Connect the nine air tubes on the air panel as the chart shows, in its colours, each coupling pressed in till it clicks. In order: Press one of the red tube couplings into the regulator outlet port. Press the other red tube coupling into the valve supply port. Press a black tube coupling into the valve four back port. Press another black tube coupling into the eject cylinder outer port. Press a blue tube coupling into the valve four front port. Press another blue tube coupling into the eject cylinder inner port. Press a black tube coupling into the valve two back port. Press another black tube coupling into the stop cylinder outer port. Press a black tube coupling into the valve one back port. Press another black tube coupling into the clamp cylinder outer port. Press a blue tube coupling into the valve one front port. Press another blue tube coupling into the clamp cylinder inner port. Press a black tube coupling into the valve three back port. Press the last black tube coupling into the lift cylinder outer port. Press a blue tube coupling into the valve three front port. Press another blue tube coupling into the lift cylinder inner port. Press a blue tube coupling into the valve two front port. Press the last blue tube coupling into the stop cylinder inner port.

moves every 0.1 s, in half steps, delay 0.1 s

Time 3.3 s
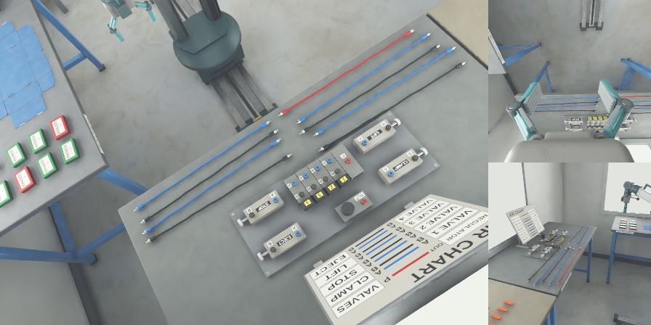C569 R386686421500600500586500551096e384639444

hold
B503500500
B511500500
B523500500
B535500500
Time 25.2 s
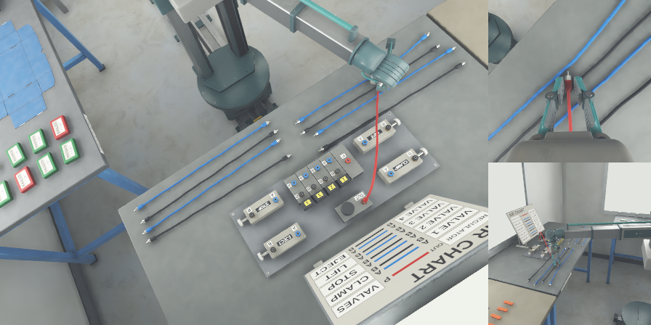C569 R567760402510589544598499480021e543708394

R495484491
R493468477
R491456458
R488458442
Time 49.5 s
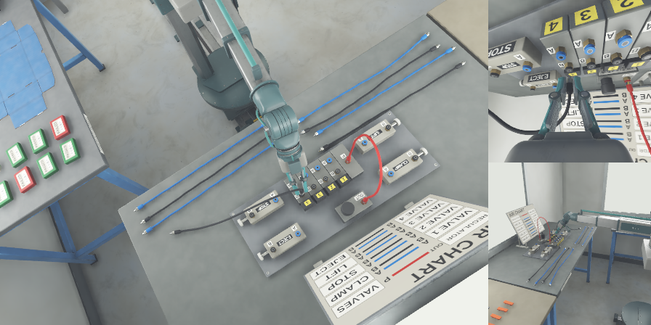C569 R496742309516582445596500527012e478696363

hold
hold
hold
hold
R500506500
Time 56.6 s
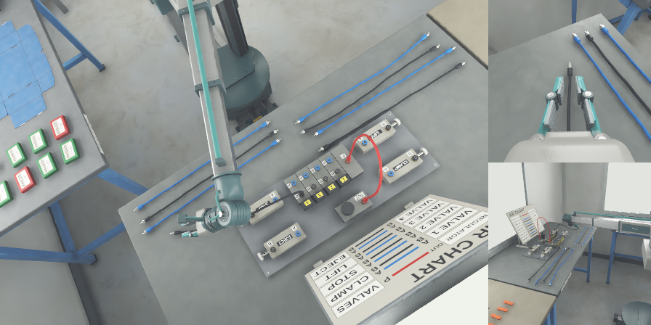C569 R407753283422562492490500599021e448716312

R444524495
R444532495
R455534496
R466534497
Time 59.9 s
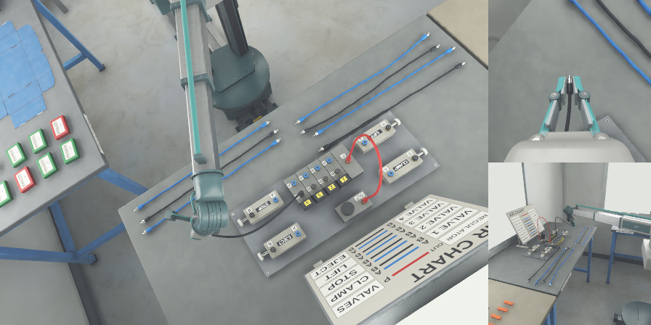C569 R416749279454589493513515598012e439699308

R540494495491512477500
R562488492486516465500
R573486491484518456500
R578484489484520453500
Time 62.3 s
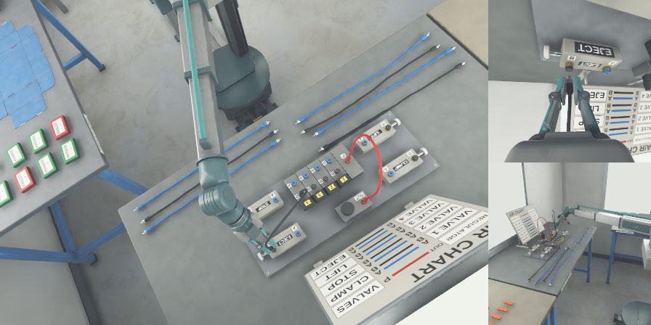C569 R472742268544579457570500572012e443698317

hold
R500506500
R500514500
R500518500
R500520500
R500522500
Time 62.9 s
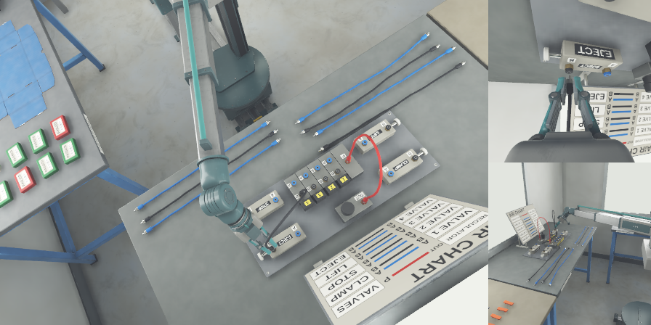C569 R472744268544579457570500572012e443699317

R502524499
R502528499
R503530497
R503528497
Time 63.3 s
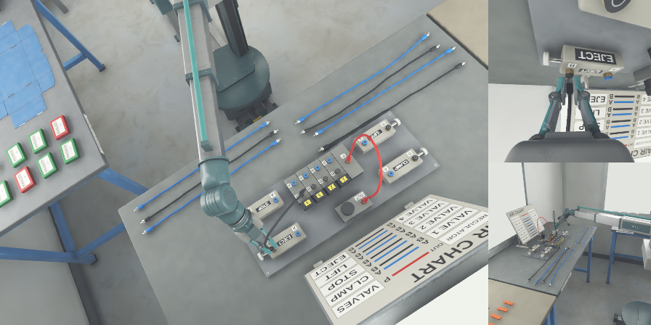C569 R472746268545578456570500572012e443702317

hold
R502510499
R500502500
R500498500
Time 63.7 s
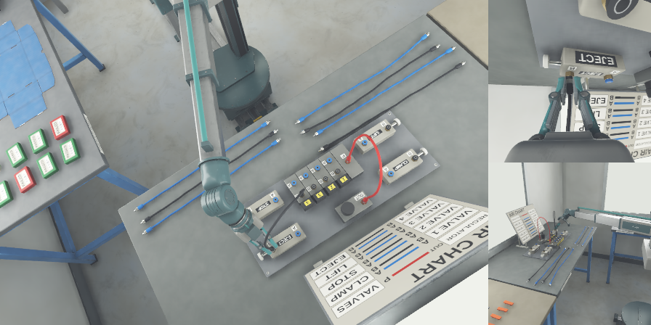C569 R472748268545578456570500572012e442703317

R500496503
hold
R500496503501500502500
hold
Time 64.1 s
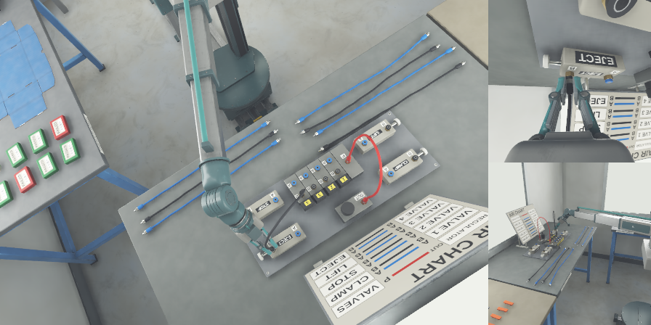C569 R472747268544579457570500572012e443702317

hold
hold
R500496503500500500514
R500496503500500500509
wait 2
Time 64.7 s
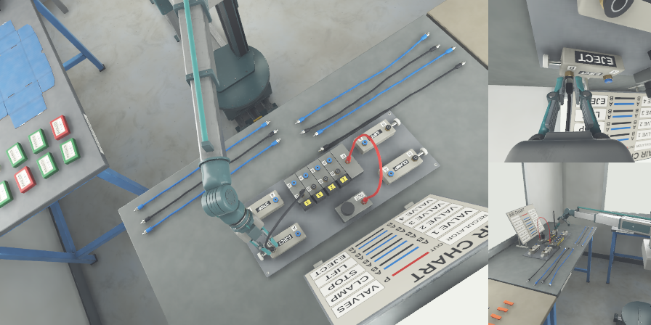C569 R472747268544579457570500572020e443702318

R499500498
R494494505
R486488514503502500500
R474478535509506498500
R469472553516512497500
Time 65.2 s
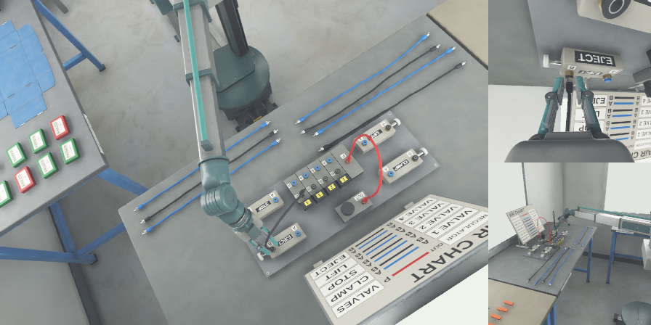C569 R471746269544579457570500572021e442701318

R467472567527520495500
R473480570535526494500
R482490568540530495500
R488496563542532494500
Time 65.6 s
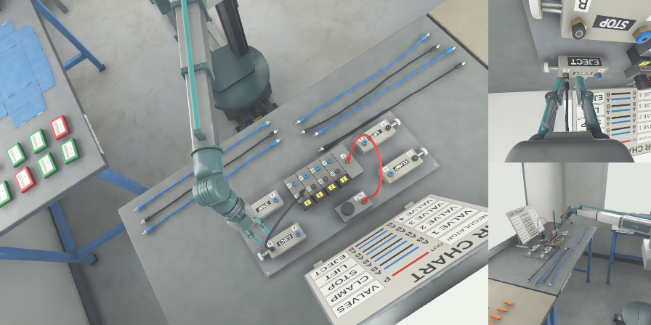C569 R466742278542583462576491565021e439696324

R494502560545532494500
R497504558545532494500
R499506558545532494500
R499506558545532494500
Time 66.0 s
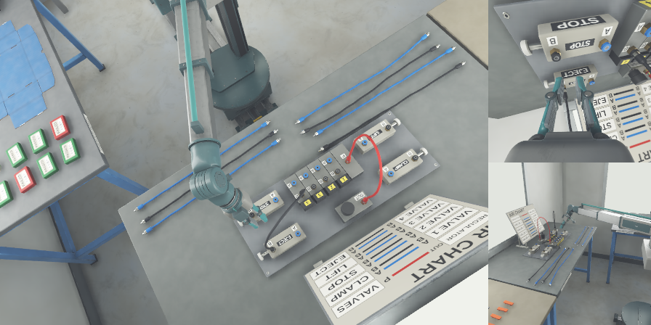C569 R465742287540588475585475547021e439693326

R499506558545532494500
R499506558545532494500
R501504560545532494500
R499504561545532494500
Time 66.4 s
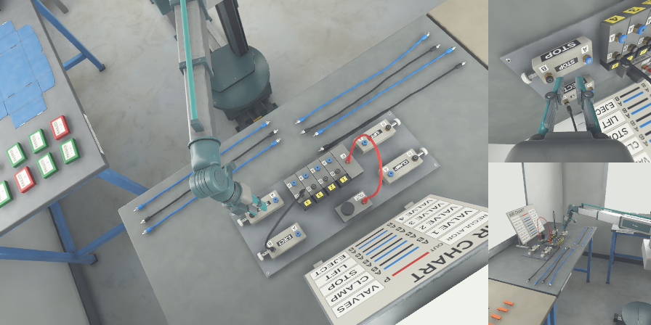C569 R465743296539591489590464525021e439692327

R498504562545530494500
R498504562545530494500
R499502564546530495500
R499502564546532495500
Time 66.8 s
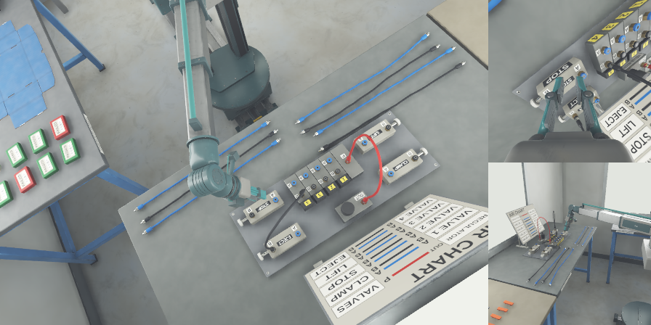C569 R464744306542591504591458500021e437693328

R499502564544532497500
R499504564544532497500
R499502564544532497500
R499502564546532495500
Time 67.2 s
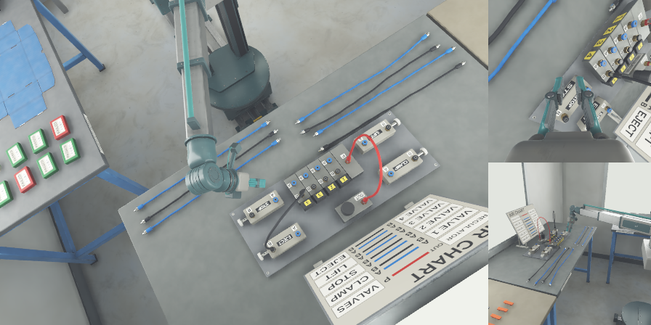C569 R464744316546587518588459475021e435695330

R500504562545532494500
R500504562545530494500
R499506561546530495500
R499506561544530497500
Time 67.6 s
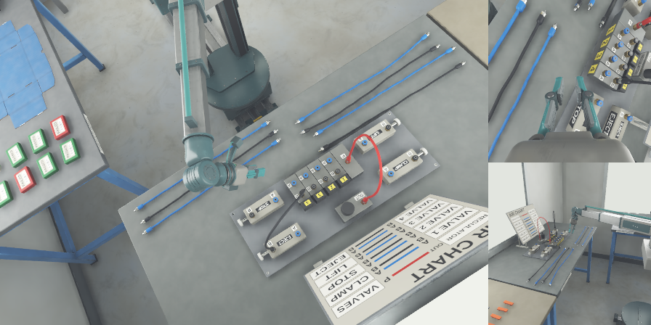C569 R464745325552580529580466451021e432699334

R499506558544532497500
R501508560544532497500
R502510558546532495500
R504516560544530497500
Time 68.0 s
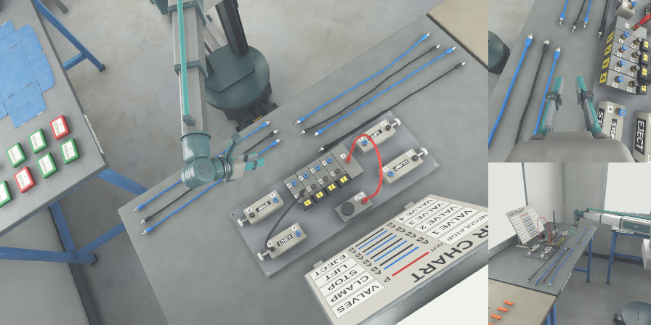C569 R464745335559571538570479432021e428704338

R507522554541528496500
R507526549534524497500
R508530538526518496500
R506530526517510499500
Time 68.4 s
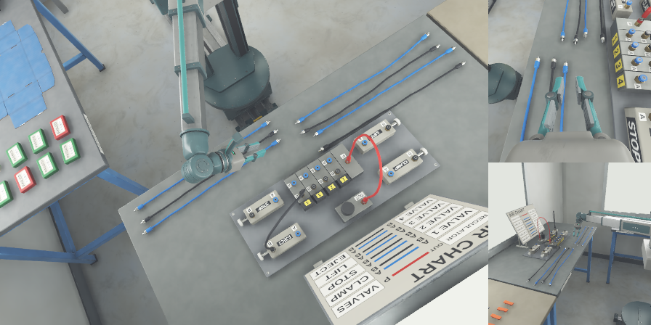C569 R465748343566561543558495419021e425712344

R504522515
hold
hold
hold
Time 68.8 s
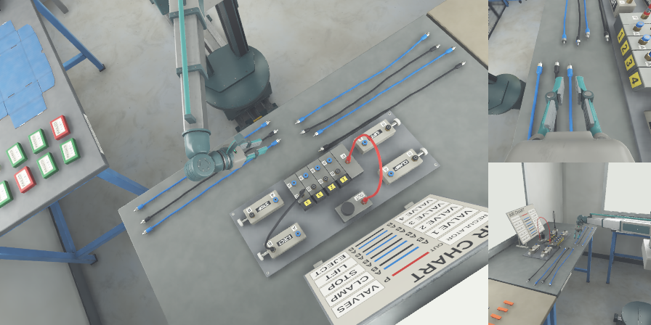C569 R466752347569557545554500416021e425717346

hold
R507502502
R515504508
R528510518
R540516526
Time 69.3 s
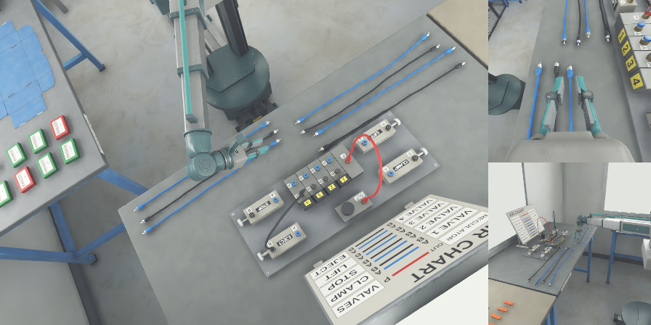C569 R467753347569557545554500416021e425717346

R549526530
R549532530
R539536525
R528534518
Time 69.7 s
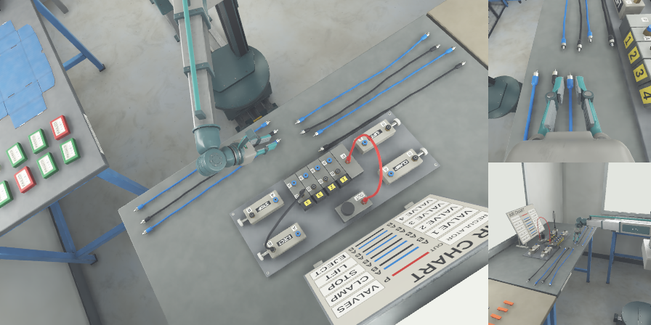C569 R474757352569557545554501416021e431720350

R516528510
R510522505
R504514502498502501500
hold
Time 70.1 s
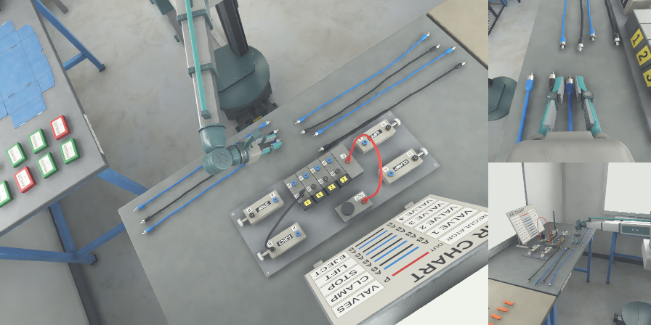C569 R477761354569557545554500416021e434724352

R500504500
R500504500500500500500
hold
R500504500500500500490
R500502500500500500490
R500502500500500500490
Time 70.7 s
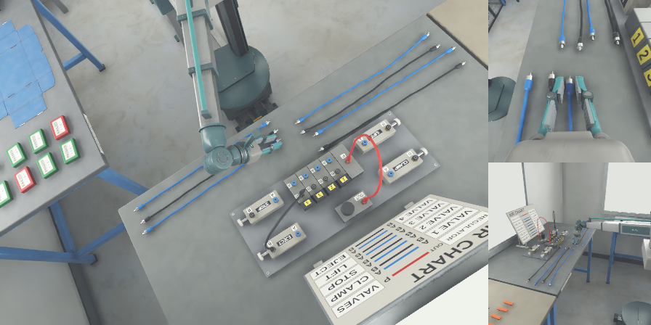C569 R477761354569558544554500416021e434725353

R500504500500500500483
hold
hold
hold
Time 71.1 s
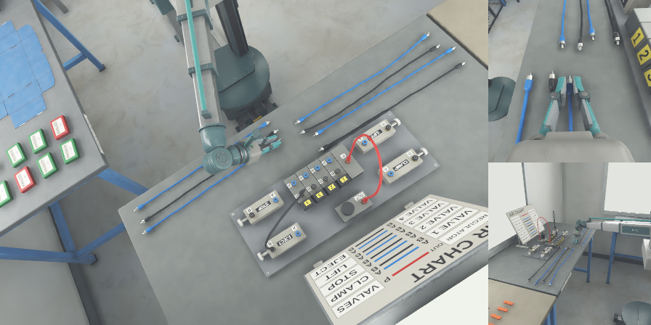C569 R477761354569557544554500416012e434725353

hold
R502498499
R500486497498500501500
R502472496493496504500
R504456492485490507500
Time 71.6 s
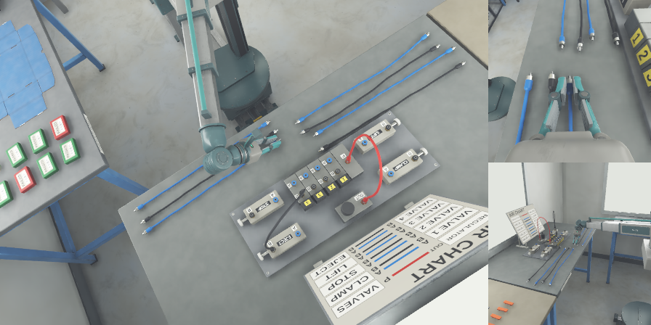C569 R477761353569558544554500416012e434724353

R505450488477484509500
R507452481466480513500
R509460477462476514500
R511468475458474515500
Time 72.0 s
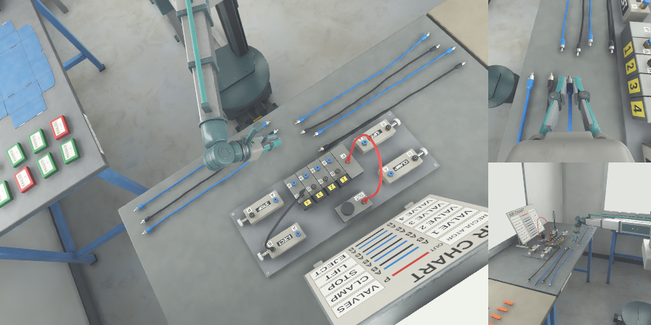C569 R477753351562567541561492421012e437715353

R509476474457474518500
R509480474459474516500
R509486479466478513500
R505490488478486508500
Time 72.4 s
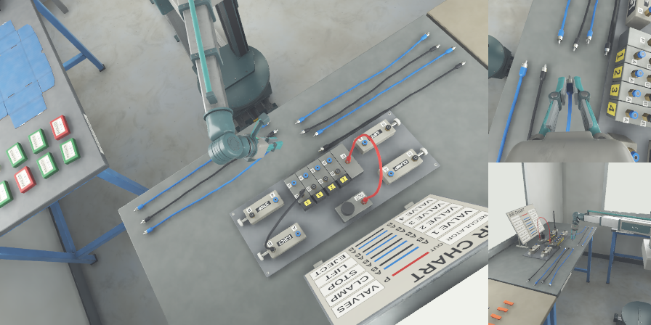C569 R479749347551580533572481433012e444704353

hold
hold
hold
hold
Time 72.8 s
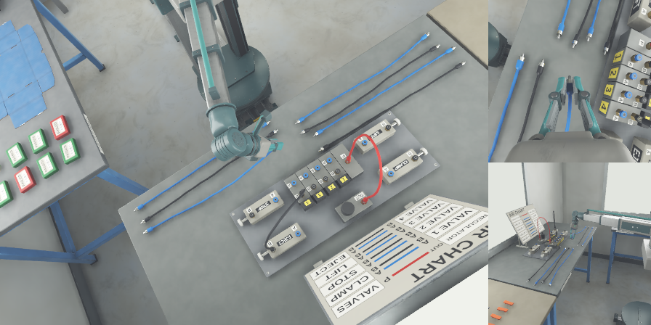C569 R479749346548583529575479438012e447701354

hold
R502496493488492505500
R506492485477486509500
R509488479465478514500
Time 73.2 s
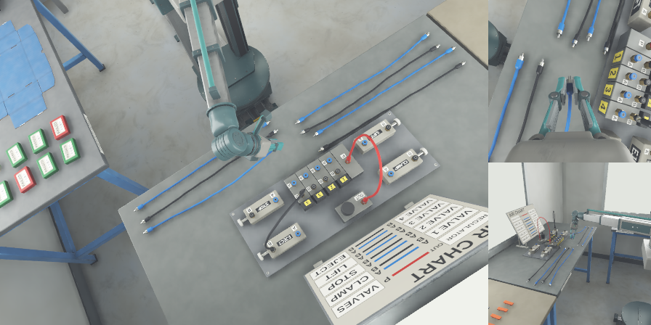C569 R480748346547584528576478439012e447701354

R511486475459476516500
R511484473457474518500
R512482471457472518500
R512480471457472518500
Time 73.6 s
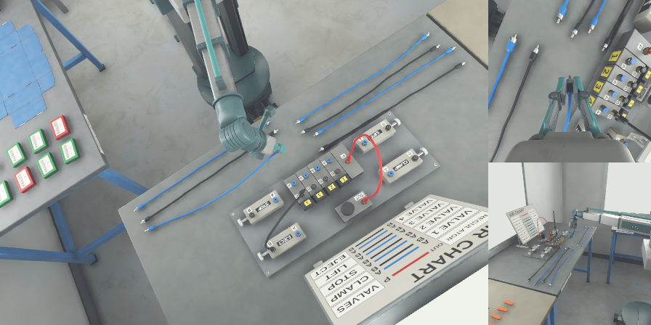C569 R481746342536592515585473455012e453695357

R512480471455472517500
R514480470455472517500
R514480470455472517500
R514480467456472516500
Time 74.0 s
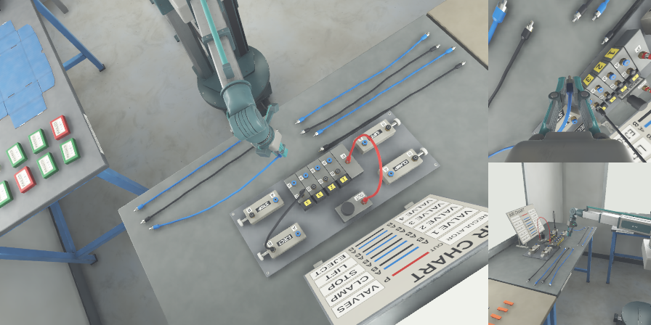C569 R483743338527596497593473475012e460690362

R514482467457472518500
R513482468457472518500
R513482468456472519500
R514482467455472517500
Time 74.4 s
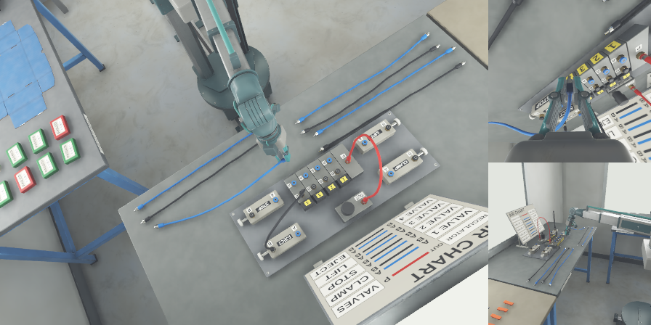C569 R485741333520596479598478495012e465688367

R514484464455472517500
R515488461455472517500
R516496457457472518500
R518506453462474517500
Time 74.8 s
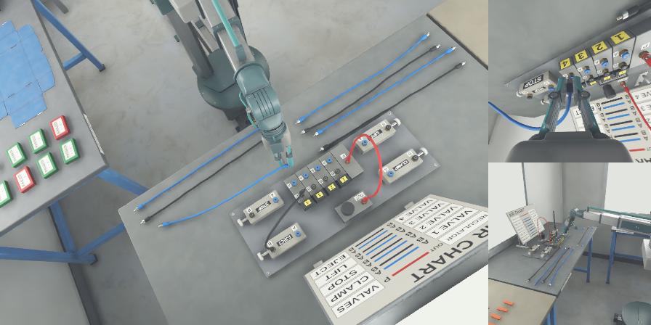C569 R487738327516590459598489514012e469688373

R520516449468478514500
R517522455477486509500
R512524464484492506500
R508518478
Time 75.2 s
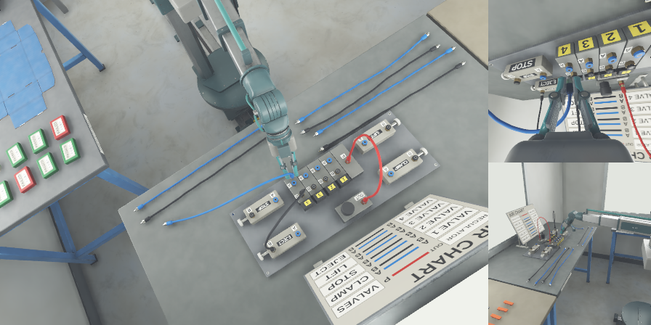C569 R490740320515583447597499526012e472693374

hold
hold
hold
R500500500
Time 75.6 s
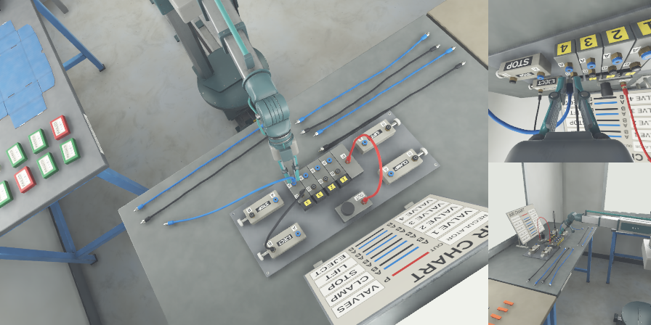C569 R491742318515582445596500527012e473696372

hold
hold
hold
hold
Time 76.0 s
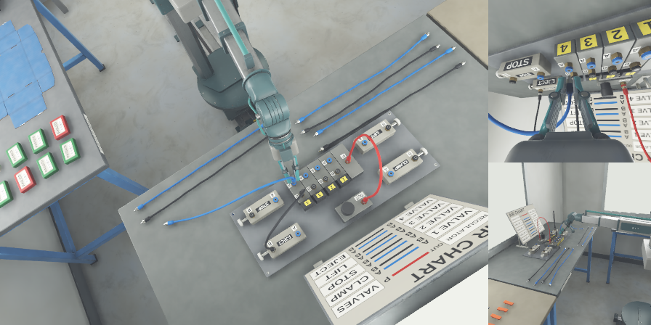C569 R491742318515582445596500527012e473696372

R500506500
R498514501
R498518501
R498520501
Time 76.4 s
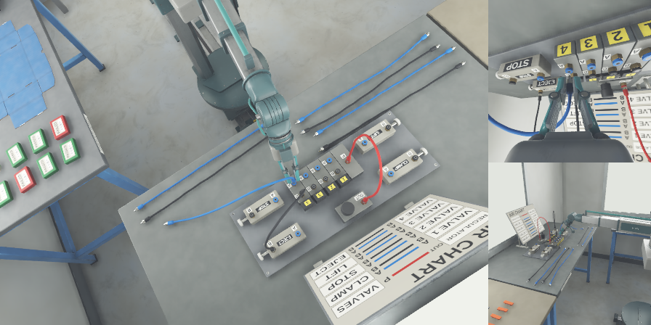C569 R491743318515582445596500527012e473697372

R499522498
R500526497
R500528497
R502530496
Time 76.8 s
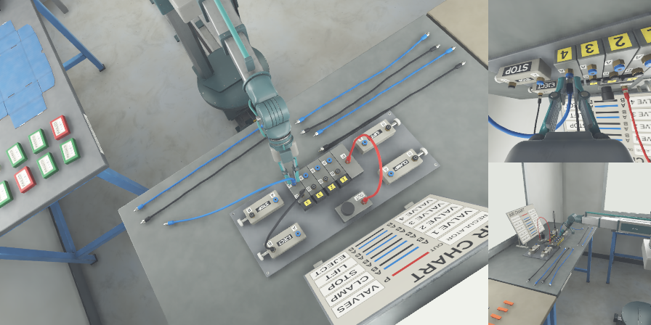C569 R491746318515582444596500527012e472699372

R500528494
hold
R500510497
R500502497
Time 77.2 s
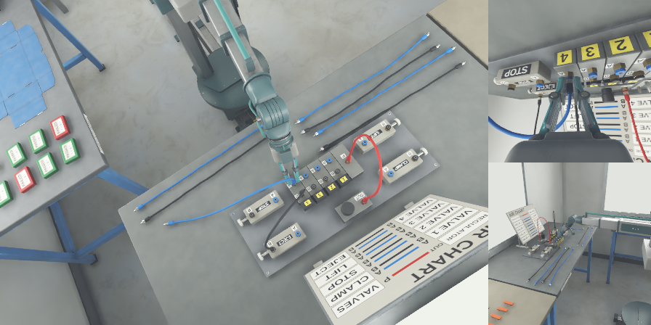C569 R491747318516581443596500527012e472701373

R500498500
R500496500
hold
hold
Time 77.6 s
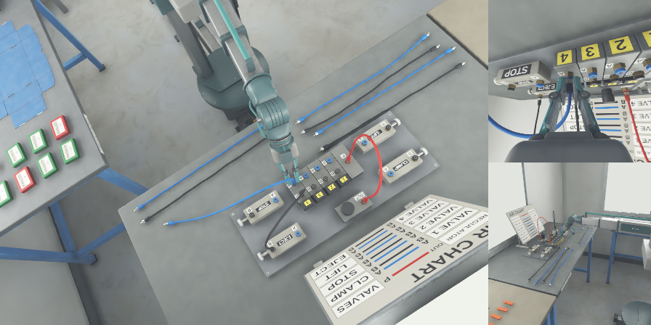C569 R491747318515582444596500527012e472701373

hold
hold
hold
hold
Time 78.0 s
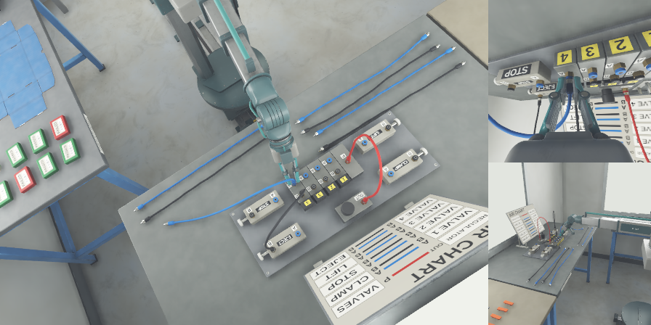C569 R491747318515582445596500527012e472700372

hold
R500496500500500500514
R500496500500500500509
hold
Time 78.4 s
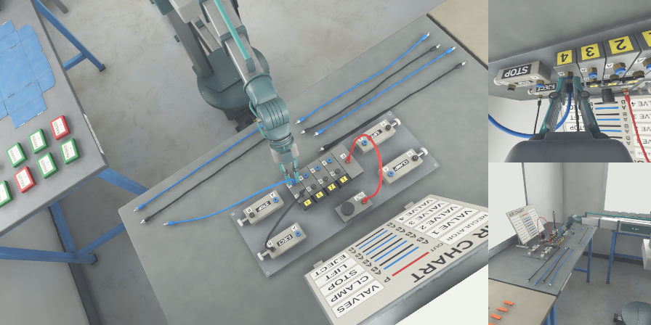C569 R491747318515582445596500527012e472700372

hold
R500502503
R496498508
R491490518501498502500
